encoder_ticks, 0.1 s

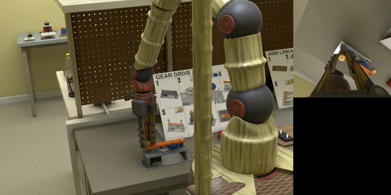R joints -16 11 35 107 0 29 167, 474 126 98, -1 0 -100, 48 -88 -1, 32. Torso joints 244. Base. Camera -764 663 783, 86 -38 -35, -42 -91 -5
1869,2169,2443,3261,2052,2373,3946,32,244,0,0,2048

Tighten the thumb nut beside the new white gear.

1869,2168,2444,3261,2050,2372,3946,32,244,0,0,2048
